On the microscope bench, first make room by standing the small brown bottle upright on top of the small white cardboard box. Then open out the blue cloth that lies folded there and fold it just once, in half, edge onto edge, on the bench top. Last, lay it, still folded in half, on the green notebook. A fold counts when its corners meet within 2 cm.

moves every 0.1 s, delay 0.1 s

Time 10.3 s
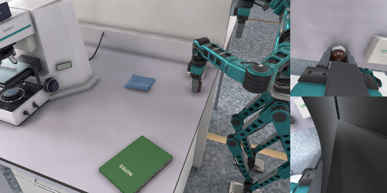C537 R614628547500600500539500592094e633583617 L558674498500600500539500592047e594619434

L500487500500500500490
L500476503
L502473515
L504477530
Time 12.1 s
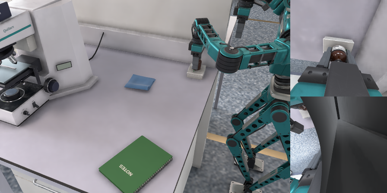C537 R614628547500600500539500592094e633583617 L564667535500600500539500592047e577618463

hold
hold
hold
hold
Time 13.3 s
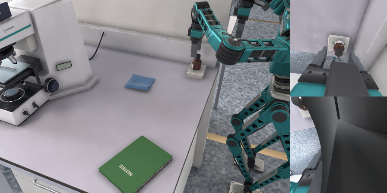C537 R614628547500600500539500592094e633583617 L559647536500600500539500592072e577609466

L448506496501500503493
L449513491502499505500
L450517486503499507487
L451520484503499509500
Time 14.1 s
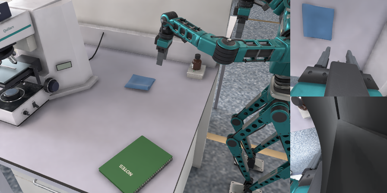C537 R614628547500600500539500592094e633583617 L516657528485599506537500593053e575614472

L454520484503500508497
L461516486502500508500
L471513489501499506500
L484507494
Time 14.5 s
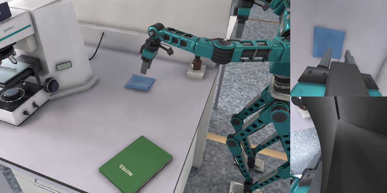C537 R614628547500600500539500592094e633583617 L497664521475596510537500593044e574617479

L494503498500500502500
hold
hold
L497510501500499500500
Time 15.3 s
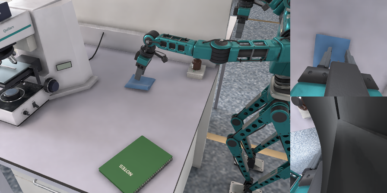C537 R614628547500600500539500592094e633583617 L491672520472595510535500594044e574620485

L499512500
L500509499
hold
hold
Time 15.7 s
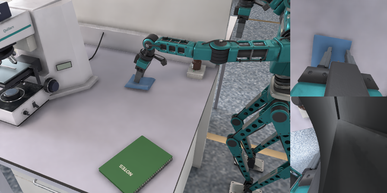C537 R615628547500600500539500592094e633583617 L490675520471595511534500594044e574622488

L500505499499500500500
L501503499
L509503498498500496500
L519503497496500491500
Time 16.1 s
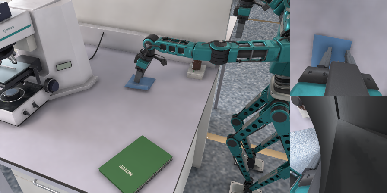C537 R614628547500600500539500592094e633583617 L490675520471595511534500594044e574622486

L527504496494501486500
L533504496494501484500
L537504496495501485500
L539504494496501489500e501498470
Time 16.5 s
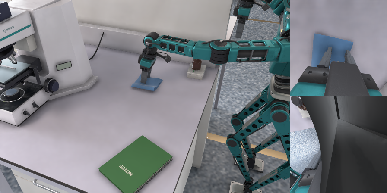C537 R614628547500600500539500592094e633583617 L500676519489599504535500594044e574621486

L541503494497501493500e504500460
L544503494498501496500e507503456
L544503494499502498500e510502457
L544502494
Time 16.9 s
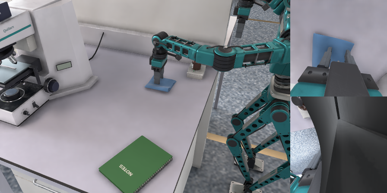C537 R614628547500600500539500592094e633582617 L518676517499600501536500593044e575621470

L544503494
L542503494500501499500
L538503495
L532503496499501498500
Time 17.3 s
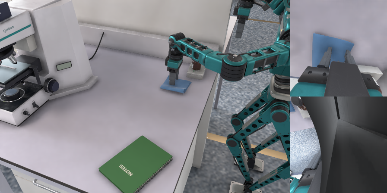C537 R614628547500600500539500592094e633583617 L536676514499600501538500592044e580622454

L519503497
hold
L503503499
hold
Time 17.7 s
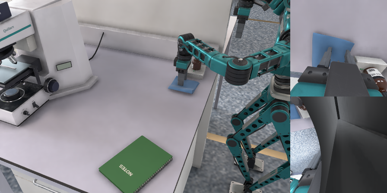C537 R614628547500600500539500592094e633583617 L544676513500600501539500592044e583622450

L502501499
L500495500
L499489501499501500510
L502489506500502500500
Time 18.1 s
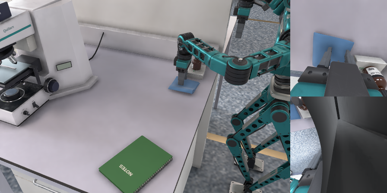C537 R614628547500600500539500592094e633583617 L544675513500600500539500592044e582622450

L505495509500503500500
L504503506
L502508502
L501510500
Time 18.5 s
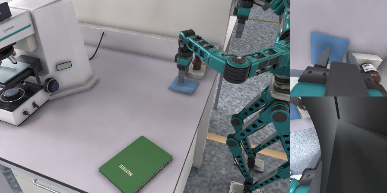C537 R614628547500600500539500592094e633583617 L545673516500600500542500591054e582621452

L500508500
L499504500
hold
L500501500
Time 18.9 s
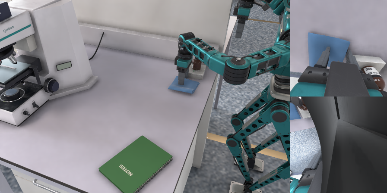C537 R614628547500600500539500592094e633583617 L545676516500600500542500591054e582623452

L500501500500500500490
L500500500500500500490
L500500500500500500490
L500500500500500500490
L500500500500500500490
L500500500500500500490
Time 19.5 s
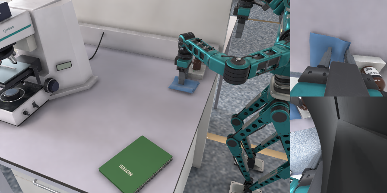C537 R614628547500600500539500592094e633583617 L545676516500600500542500591044e582623452

L500501500500500500490
L500501501500500500490
L500500501500500500490
L500500500500500500490
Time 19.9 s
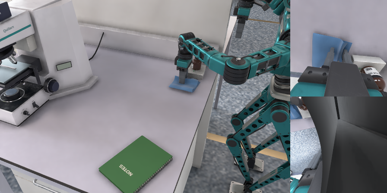C537 R614628547500600500539500592094e633583617 L545676516500600500542500591025e582623452

L500500500500500500490
L500500500500500500492
L500501500500500500493
L500501500501500500495
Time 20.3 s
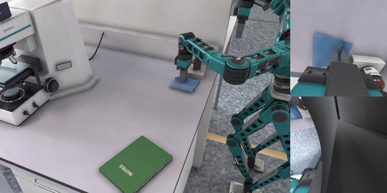C537 R614628547500600500539500592094e633583617 L545676516500600499542501591010e582623452

L500500500501500500495
hold
hold
hold
L498489495e501492497
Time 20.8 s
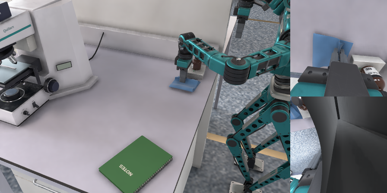C537 R614628547500600500539500592094e633583617 L545676516500600500542500591009e582623452

L495476488
L491467480
L488465474
L485471466
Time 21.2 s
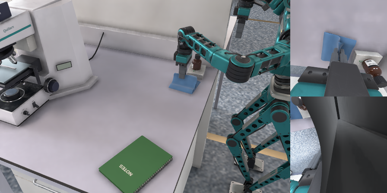C537 R614628547500600500539500592094e633583617 L542665509500600501542500591008e583619449

L483482460
L481495457
L481506458499500500500
L484516464
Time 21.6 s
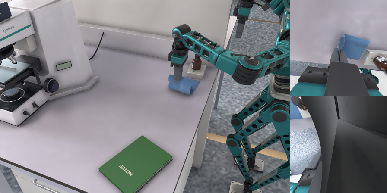C537 R614628547500600500539500592094e633583617 L534659492500600501542499591008e587616443

L487522472
L491522480e504503494
L494520486500500500510
L495511489499500501507
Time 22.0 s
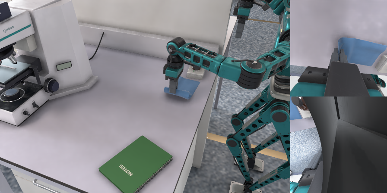C537 R614628547500600500539500592094e633583617 L529668481500600500542500591009e589619439

L496505490498500501520
L495501491498500501500
L495501490498500501500
L493500484497500502500
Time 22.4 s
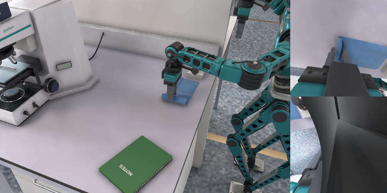C537 R614628547500600500539500592094e633583617 L527670476499600497542503591028e590619438

L490498477496500502500
L490491479496500502500
L494483487497500502500
L503475501498502501500
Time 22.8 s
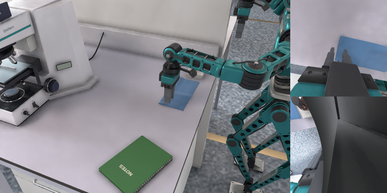C537 R614628547500600500539500592094e633583617 L523668468496600492542509590029e590619438

L510471512500505499503
L511480513500511499500
L508492509500516499504
L507498505501518498500
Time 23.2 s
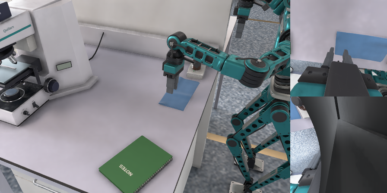C537 R614628547500600500539500592094e633583617 L527658472495600492553509585034e591616438

L508500505501519498500e504497496
L509501506500519499500
L509501507500519499504
L509502506501519499500
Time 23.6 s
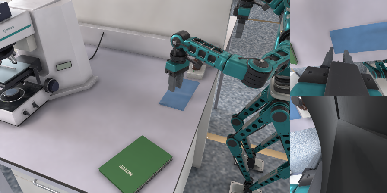C537 R614628547500600500539500592094e633583617 L530658474495600494575508566037e592615436

L509503506501519499503
L510503506500519498500
L510502507500519498500
L509502506501518499500
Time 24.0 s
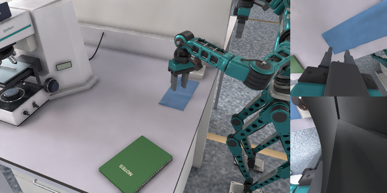C537 R614628547500600500539500592094e633583617 L535659477496600496591505541041e593616434

L509502506501518499505
L509502506500519499500
L510502507500519499500
L510502506501519498500
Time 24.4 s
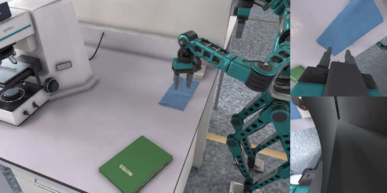C537 R614628547500600500539500592094e633583617 L539660480496600497599504514046e595617433

L510502506501519498505
L509502506500518499500
L509502506500518499500
L510502506501519498500
